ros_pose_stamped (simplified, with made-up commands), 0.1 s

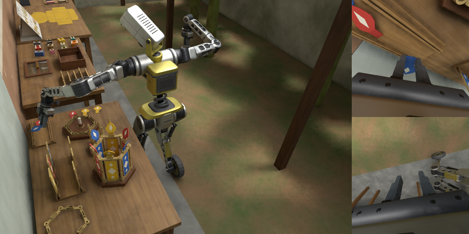R 345 -436 296, 0 0 -100, -100 9 0, 39. L 108 722 93, -17 39 -90, -94 -33 3, 23. Base. Camera -1370 711 1233, 65 -42 -63, -50 -86 5
right_pose: {position: {x: 0.3447, y: -0.4363, z: 0.2964}, orientation: {x: -0.675, y: 0.738, z: 0.001, w: 0.000}}
right_gripper: {position: 0.0389}
left_pose: {position: {x: 0.1082, y: 0.7223, z: 0.0934}, orientation: {x: -0.793, y: 0.568, z: 0.187, w: 0.113}}
left_gripper: {position: 0.0234}
base: {forward: 0.0000, left: 0.0000, turn_left: 0.000}

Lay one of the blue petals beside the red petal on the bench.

left_pose: {position: {x: 0.1093, y: 0.7213, z: 0.0933}, orientation: {x: -0.787, y: 0.577, z: 0.186, w: 0.115}}
left_gripper: {position: 0.0185}
